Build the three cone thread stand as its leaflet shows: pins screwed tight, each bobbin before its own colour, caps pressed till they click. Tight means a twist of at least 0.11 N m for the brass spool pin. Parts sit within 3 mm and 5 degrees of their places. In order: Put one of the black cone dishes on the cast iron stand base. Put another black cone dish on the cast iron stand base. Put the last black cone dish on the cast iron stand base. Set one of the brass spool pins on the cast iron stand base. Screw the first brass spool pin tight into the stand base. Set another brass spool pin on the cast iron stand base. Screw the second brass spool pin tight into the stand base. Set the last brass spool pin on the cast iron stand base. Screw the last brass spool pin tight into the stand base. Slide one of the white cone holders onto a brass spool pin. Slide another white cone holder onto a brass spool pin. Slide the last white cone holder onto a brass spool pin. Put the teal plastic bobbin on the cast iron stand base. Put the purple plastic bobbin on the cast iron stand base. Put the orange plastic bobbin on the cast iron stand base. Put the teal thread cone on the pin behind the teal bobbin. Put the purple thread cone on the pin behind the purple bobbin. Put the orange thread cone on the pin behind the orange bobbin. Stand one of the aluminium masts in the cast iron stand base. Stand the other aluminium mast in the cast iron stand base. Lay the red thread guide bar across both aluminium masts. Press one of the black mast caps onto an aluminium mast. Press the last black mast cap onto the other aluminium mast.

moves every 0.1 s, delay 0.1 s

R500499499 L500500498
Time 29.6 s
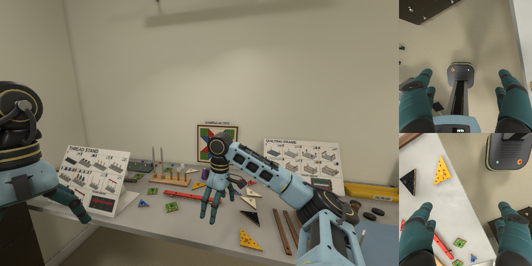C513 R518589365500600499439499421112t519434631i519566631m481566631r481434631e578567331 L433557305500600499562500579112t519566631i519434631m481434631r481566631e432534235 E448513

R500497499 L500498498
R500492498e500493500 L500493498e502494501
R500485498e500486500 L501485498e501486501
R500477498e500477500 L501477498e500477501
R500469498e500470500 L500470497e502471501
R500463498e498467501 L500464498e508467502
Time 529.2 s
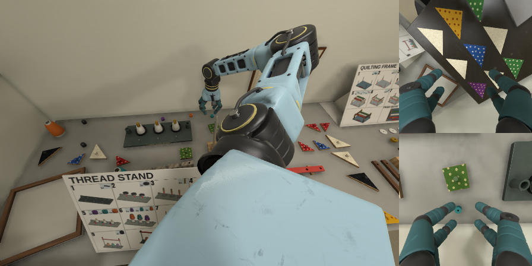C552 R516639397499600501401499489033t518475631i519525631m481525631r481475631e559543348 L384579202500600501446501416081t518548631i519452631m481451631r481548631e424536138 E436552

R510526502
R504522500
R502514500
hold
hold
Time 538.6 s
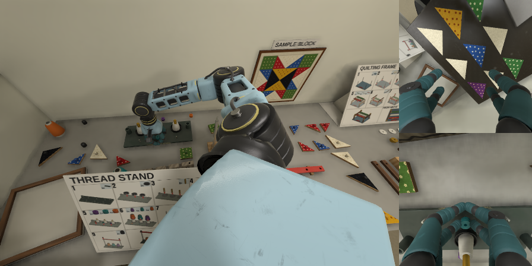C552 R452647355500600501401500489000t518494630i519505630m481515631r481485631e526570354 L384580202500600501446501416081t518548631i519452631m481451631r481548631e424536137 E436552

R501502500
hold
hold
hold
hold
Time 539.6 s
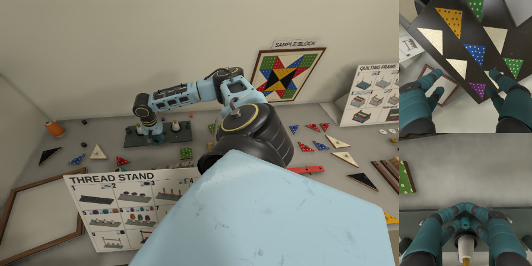C552 R452649355500600501401500489000t518494630i519505630m481514631r481485631e525571354 L384580202500600501446501416081t518548631i519452631m481451631r481548631e424536138 E436552

R501505500
R500505500
hold
R501503501
hold
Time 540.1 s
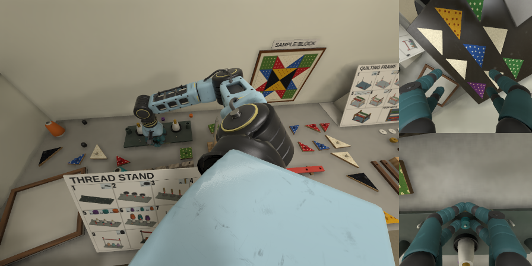C552 R452651355500600501401500489000t518494630i519505630m481514631r481485631e525572354 L384580202500600501446501416081t518548631i519452631m481451631r481548631e424536138 E436552

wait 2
R501502501t500511495i500483491
R501501501t500506497i500489494m500485494r500515494
Rt500492500i500506499m500499499r500502499
R501500500t500484501i500516501m500507500r500493500
Rt500485501i500517501m500508500r500492500
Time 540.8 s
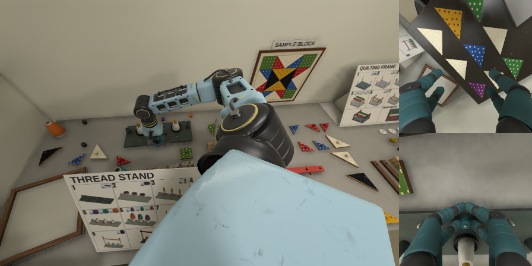C552 R452650356500600501401500488000t518491630i519507630m481515631r481484631e525572354 L384580202500600501446501416081t518548631i519452631m481451631r481548631e424536138 E436552

R501499500m500508500r500492500
Rm500507501r500493501
Rm500506501
Rr500499500
Rr500501500
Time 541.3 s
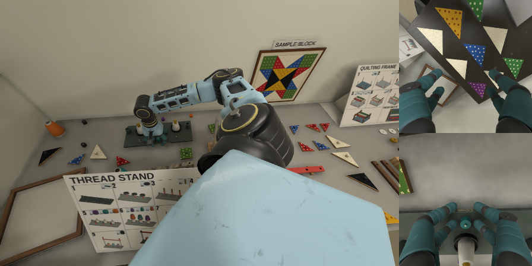C552 R452650355500600501401500488028t518478631i519522631m481525631r481475631e525571353 L384580202500600501446501416081t518548631i519452631m481451631r481548631e424536137 E436552

Rr500502500
R500493500m500500501
R500486500
R501474500m500498500
R502465500m500497499
R503457501
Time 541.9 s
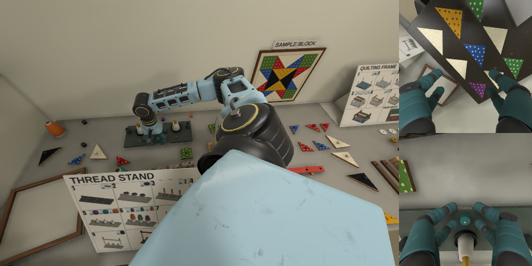C552 R452646355499600501401500489029t518478631i519523631m481525632r481477631e527569354 L384580202500600501446501416081t518548631i519452631m481451631r481548631e424536137 E436552

R502453504t500499500
R502458513502500500500
R502467523504500500500
R502480535506500500500
R502490544508500501500
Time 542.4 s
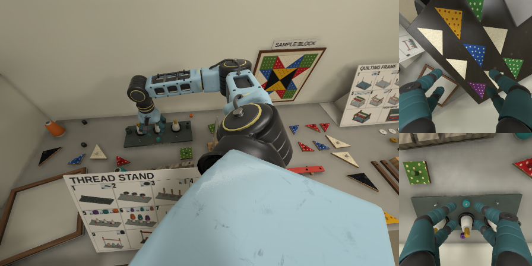C552 R452630360499600503401499489030t518477631i519523631m481523631r481477631e529564355 L384580202500600501446501416081t518548631i519452631m481451631r481548631e424536138 E436552

R502496549508500501500
R502499552509500501500e496496501
R501502553509500501500
R500506554510500501500
R499510552510500502500
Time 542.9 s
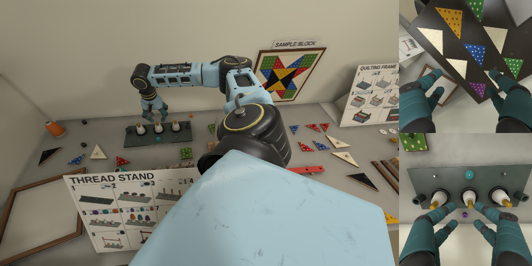C552 R452629379498599513401499488030t518477631i519523631m481523631r481477631e527564355 L384580202500600501446501416081t518548631i519452631m481451631r481548631e424536137 E436552

R498515549510500501500
R498521541508500501500
R498527532506500501500
R498531522
R499532513
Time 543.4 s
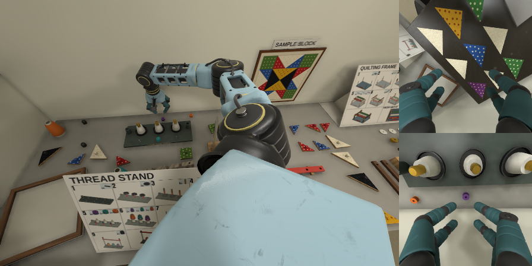C552 R451636397497597523401499489030t518477631i519523631m481523631r481477631e522567354 L384579202500600501446501416081t518548631i519452631m481451631r481548631e424536137 E436552

R499529507
R499523503
R500515500
hold
hold
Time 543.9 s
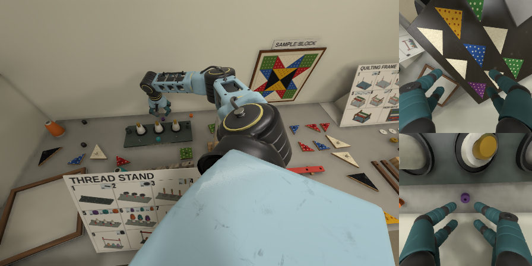C552 R450646399496597524401499488030t518477631i519523631m481523631r481477631e518571353 L384580202500600501446501416081t518548631i519452631m481451631r481548631e424536137 E436552

hold
hold
R501501500
R501503501
R501506502
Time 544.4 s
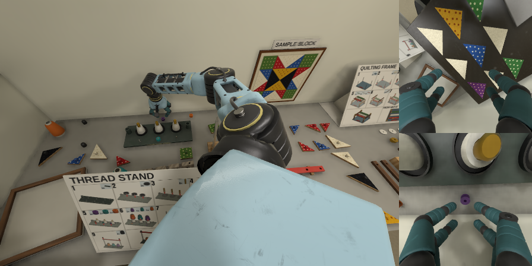C552 R450647399496597524401499488030t518477631i519523631m481523631r481477631e518571353 L384580202500600501446501416081t518548631i519452631m481451631r481548631e424536137 E436552

R501508503t500501500
R500510502
R501511502i500499500r500501500
R501511501m500499500
R501510500
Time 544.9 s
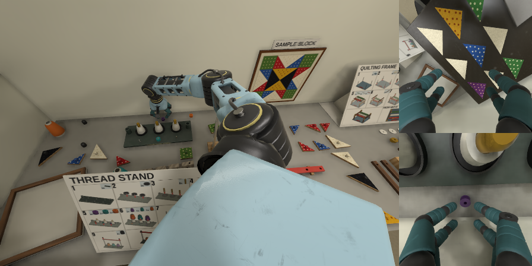C552 R450651401496597524401499489028t518478631i519522631m481523631r481478631e517573352 L384580202500600501446501416081t518548631i519452631m481451631r481548631e424536137 E436552

R501508499
R501506499
R501503499
hold
Ri500501500
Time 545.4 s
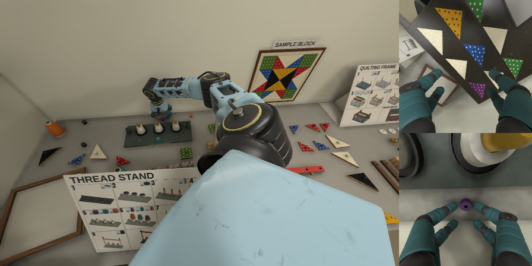C552 R450653401496597524401499488027t518478631i519522631m481522631r481478631e515574352 L384580202500600501446501416081t518548631i519452631m481451631r481548631e424536138 E436552

Rt500505500i500496500m500496500r500505500
hold
Rm500496500r500505500
Rt500505500i500495500m500496500r500505500
Rt501505500m500496500r500505500
Rt501505500i500495500m500496500r500505500
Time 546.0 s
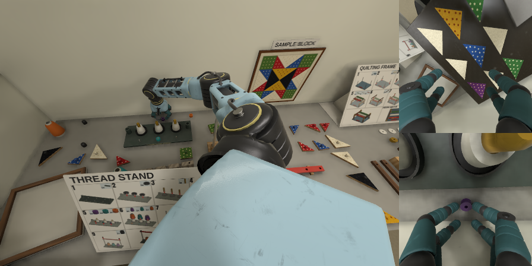C552 R450653401496597524401499488020t518482631i519518631m481517631r481484631e515574352 L384580202500600501446501416081t518548631i519452631m481451631r481548631e424536138 E436552

Rt500505500i500495500m500496500r500505500
Rt500501500i500501500m500496500r500505500
Rm500496501r500505500
Ri500501499m500496500r500505500
Rm500495500r500505500
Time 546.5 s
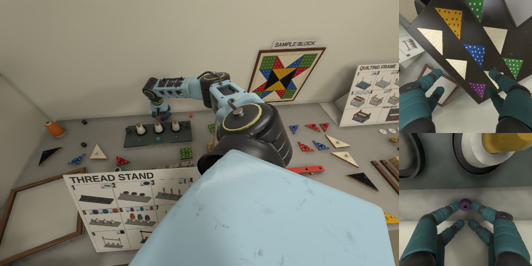C552 R450652401497597524401499488018t518483631i519517631m481512631r481491631e515574352 L384580202500600501446501416081t518548631i519452631m481451631r481548631e424536138 E436552

Rm500495500
Rm500495500
Rt500503499i500497499m500496498r500504498
Rt500508497i500489496m500489494r500512494
Rt500513495i500482493m500483490r500519490
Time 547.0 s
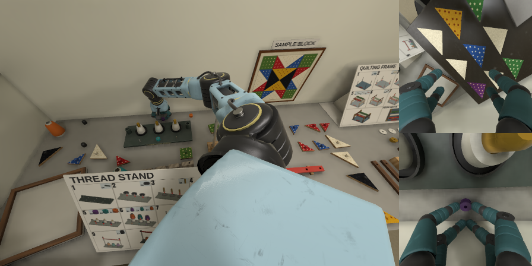C552 R450653401497597524401500488017t518484631i519517630m481507631r481494631e515574352 L384580202500600501446501416081t518548631i519452631m481451631r481548631e424536138 E436552

R499501499t501514495i500482493m500482490r500520489
R500500499
R501499499
R501497498t500512496
R501495498t500511496
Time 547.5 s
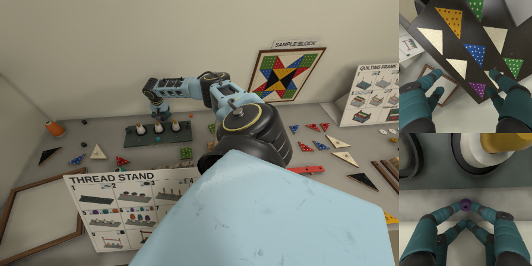C552 R450653400496597524401499488013t519486630i519516630m481506630r481496631e516574352 L384580202500600501446501416081t518548631i519452631m481451631r481548631e424536137 E436552

R501492498t500509497i500484494m500485493r500516492
R501491498t500505498i500490497m500491496r500510495
R501492498t500504499i500492497m500493497r500508496
hold
hold
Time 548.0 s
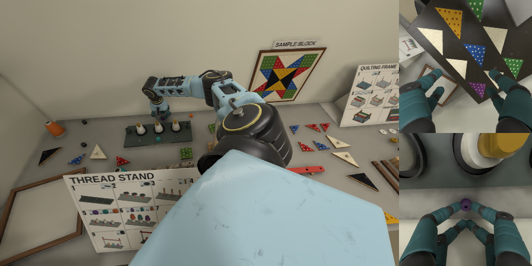C552 R450650400496597524401499488015t519485631i519516631m481507631r481496631e517573352 L384579202500600501446501416081t518548631i519452631m481451631r481548631e424536137 E436552

hold
hold
R501492498
R502485497
R501475495
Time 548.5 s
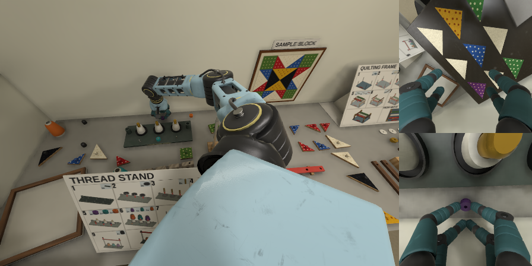C552 R451648400496597524401499488015t519485631i519516630m481507631r481495631e518572353 L384580202500600501446501416081t518548631i519452631m481451631r481548631e424536137 E436552

R501467494
R502461492
R503458490t500507498i501490497m500490496r500511495
R505462488500504500500t500508497i501488496m500488494r500513494
R506469486500509500500t500509496i501486494m500486493r500514492
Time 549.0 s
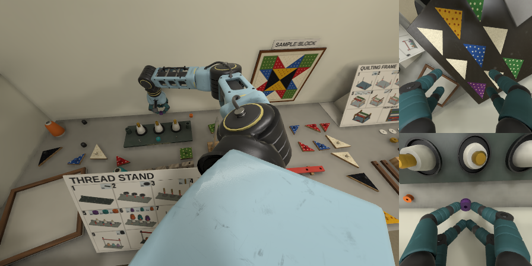C552 R451635397496597525401499489014t519486631i519516631m481507631r481496631e524567355 L384580202500600501446501416081t518548631i519452631m481451631r481548631e424536137 E436552

R506479485500515499500t500510496i501484493m500484492r500516491
R506486485500519499500t500511496i501482492m500483491r500518490e500494502
R506491485500522499500i501481492m500482490r500518490
R507494485500524499500i501481492
R508495484499525499500i501482492
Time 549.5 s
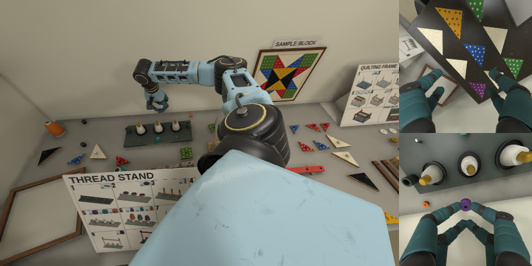C552 R454628391503597525401499513013t519486631i519515630m481507630r481496631e525564355 L384579202500600501446501416081t518548631i519452631m481451631r481548631e424536137 E436552

R509496482499525500500i502482492
R508496482500524500500i502482492
R508496482500524499500i502482492
R509496482500524499500i502482492
R509497482500524499500i502482492
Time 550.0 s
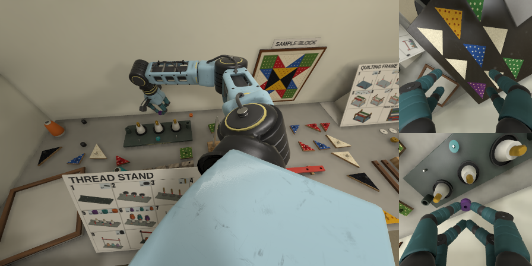C552 R457627385511597523410500544013t519486631i519515630m481507630r481496631e525564355 L384579202500600501446501416081t518548631i519452631m481451631r481548631e424536137 E436552

R510498483500524500500t499510496i502484493m500484492r500516491
R510499484500524500500t499511496i502482492m500482491r500518490
R510499485500524500500i502482492
R508499487499525499500t500507497i502487495m500488494r500513493
R508499488499525499500t500509497i502485494m500486493r500515492
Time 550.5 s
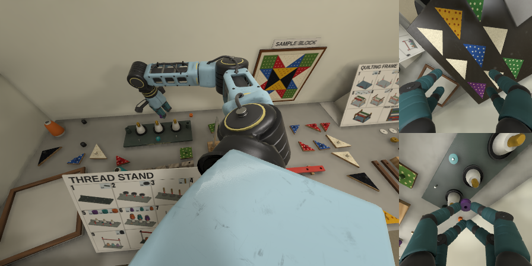C552 R460626379518597518429500571014t518486631i519515630m481507631r481496631e526564355 L384579202500600501446501416081t518548631i519452631m481451631r481548631e424536137 E436552

R507499489499524500500t500507497i502487495m500488494r500513493
R508499489500524500500t500506498i502489496m500489495r500511495
R509500490500524500500t500504498i502492497m500492496r500508496
R509500490500524500500i502492497
R508501490500524500500i502492498
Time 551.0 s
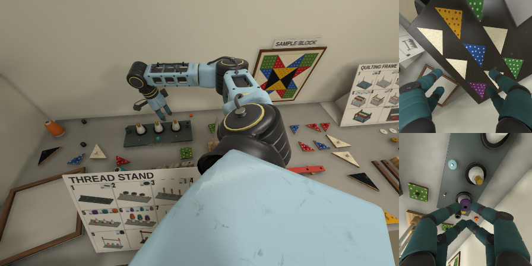C552 R464626376523597511456500590015t518485630i519515630m481507631r481496631e526565355 L384579202500600501446501416081t518548631i519452631m481451631r481548631e424536137 E436552

R508501489500524500500t500505499i502492498
R508501489500524500500i502492497
R508500489500524500500i502492497
R509500490500524500500i502492497
R509500490499524500500i502492497e505496500
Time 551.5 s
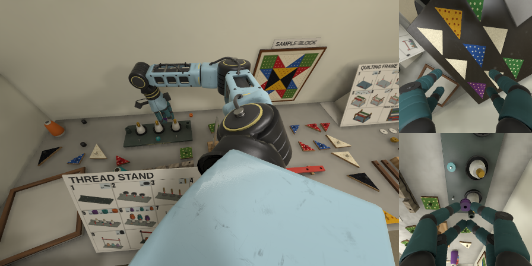C552 R467627372525597503487500599015t518485631i519515631m481507631r481496631e528565355 L384579202500600501446501416081t518548631i519452631m481451631r481548631e424536137 E436552

R510501490499524500500i502492497
R509500490499525500500i502492497
R509500489500525500500i502492497
R509500490500524500500i502492497
R509501490500524500500i502492497
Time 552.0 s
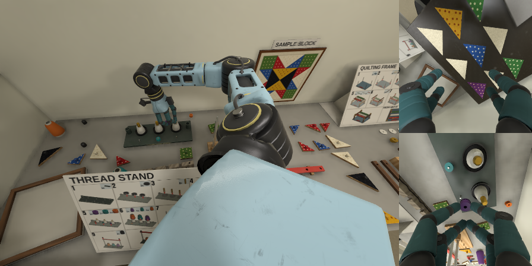C552 R470628368525597495520501598015t518485631i519515631m481507631r481496631e531564355 L384579202500600501446501416081t518548631i519452631m481451631r481548631e424536137 E436552

R509501490500524500500i502492497
R509501491500524500500i502492497
R508501491500524500500i502492497
R508503492500524500500i502492497
R507503492499524500500i502492497
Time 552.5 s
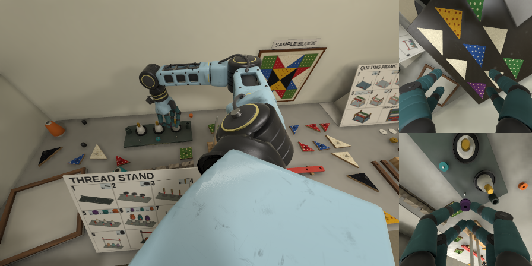C552 R473628365521597487550500587015t518485631i519515631m481507631r481496631e535562355 L384579202500600501446501416081t518548631i519452631m481451631r481548631e424536137 E436552

R507504492499524500500i502492497
R507505493499523500500i502492497
R507508493500521500500i502492497
R507517493500515500500i502492497
R506525493i502492497
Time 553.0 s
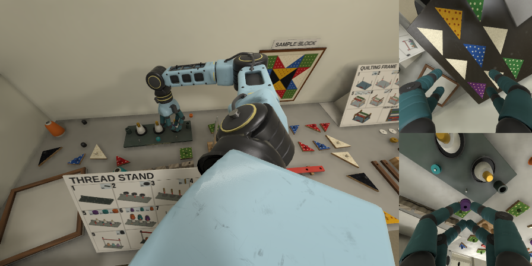C552 R476631362517597481573501569015t518485631i519515631m481507631r481496631e539561355 L384579202500600501446501416081t518548631i519452631m481451631r481548631e424536137 E436552

R504530495i502492497
R502530497i502492497
R501526498t500506498i502491496m500491496r500509495
R501520500t500507497i502489495m500489495r500511494
R501512499t500509497i502488495m500487494r500513493
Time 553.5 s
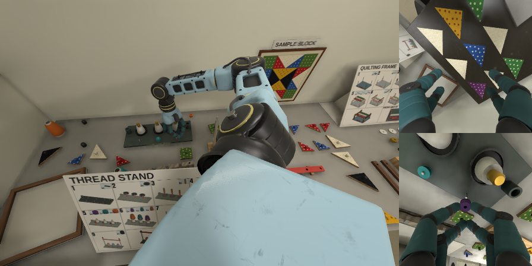C552 R477642361517597480575501566014t518485631i519515630m481507631r481496631e538564354 L384579202500600501446501416081t518548631i519452631m481451631r481548631e424536137 E436552

Rt500505498i502493497m500492496r500508496
Ri502493498m500492497
Ri502492498
Ri502492497
Ri502491497
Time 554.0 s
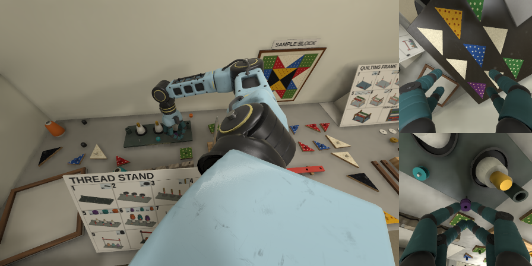C552 R477644361516597480575501566015t518485630i519516631m481508631r481496631e538564354 L384579202500600501446501416081t518548631i519452631m481451631r481548631e424536137 E436552

Ri502491497
R501500500i502492497
R501501500i502492497
R502502499i501492497
R502503499i501492497
R501504499i501492497
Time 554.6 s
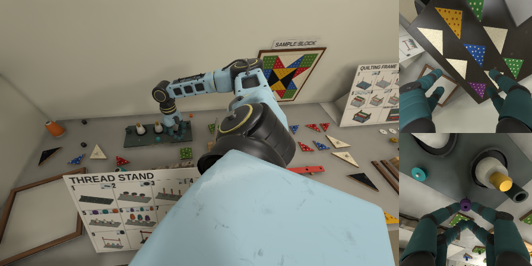C552 R477644361516597480575501566015t518485631i519516630m481508631r481496631e538565354 L384579202500600501446501416081t518548631i519452631m481451631r481548631e424536137 E436552

R501504499i501492497
R500504499i501492497
R500504499i501492497
R500504499i501492497
Ri501492497
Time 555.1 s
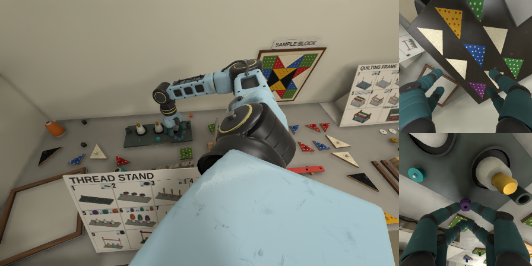C552 R477646361516597480575501566015t518485631i519516630m481508631r481496631e537565354 L384579202500600501446501416081t518548631i519452631m481451631r481548631e424536137 E436552

R501502499i501491497
R501502499t500504499i501491497
Ri501491497
Ri501491497
Ri501492497
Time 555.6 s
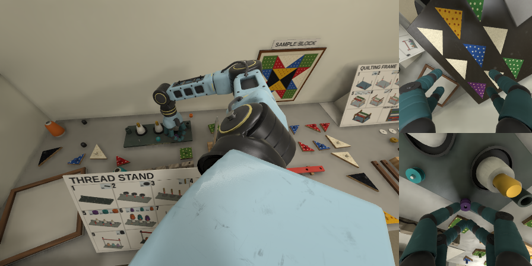C552 R477647361516597480575501566015t518485631i519516630m481508631r481496631e537566354 L384579202500600501446501416081t518548631i519452631m481451631r481548631e424536137 E436552

Ri501492497
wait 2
R501500499
R501501499
R501502499
R501504499
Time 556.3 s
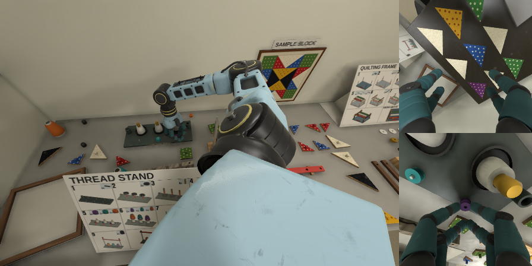C552 R477647361516597480575501566015t518485631i519516630m481508631r481496631e537566354 L384579202500600501446501416081t518548631i519452631m481451631r481548631e424536137 E436552

R501504499
R500504499
R500503499
R500502499
hold
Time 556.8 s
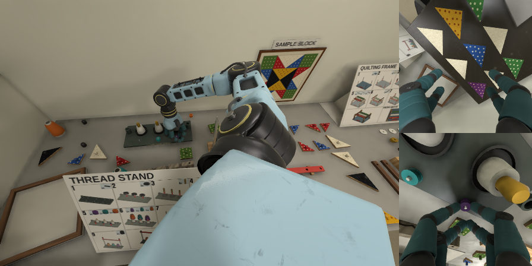C552 R477649361516597480575501566015t518485631i519515630m481508631r481496631e537567354 L384579202500600501446501416081t518548631i519452631m481451631r481548631e424536137 E436552

Rt501506499i501491497m500491496r500509496
Rt501507498i501489496m500489495r500511495
Rt500508498i501487495m500487494r500513494
Rt500509496i501485493m500485492r500515492
Rt500510496i501483492m500483491r500517491
Rt500508497i501486494m500487493r500513493
Rt500503499i500495499m500496498r500505498
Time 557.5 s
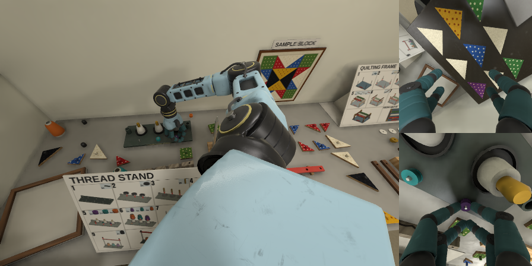C552 R477649361516597480575501566014t518485631i519516630m481508631r481496631e537567354 L384579202500600501446501416081t518548631i519452631m481451631r481548631e424536138 E436552

Rt500499500i500501500m500501500r500499500
Rt500496500i500503500m500503500r500497500
Rt500495500i500505500m500505500r500495500
Rt500493500i500508501m500510500r500487500
Rt500494500i500509501r500487500
Rt500495500i500509501
Rt500498500i500511501m500506500r500492500
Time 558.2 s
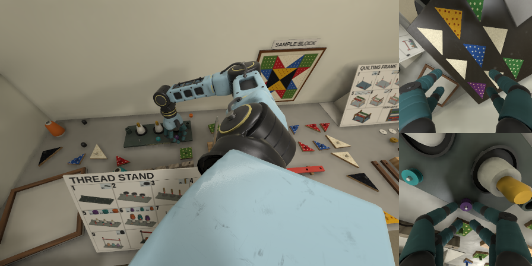C552 R477649361516597481575501566029t518477631i519522630m481517631r481483631e537567354 L384579202500600501446501416081t518548631i519452631m481451631r481548631e424536138 E436552

R501499500t500501500i500510501
Ri500509501r500497500
R501498500
hold
hold
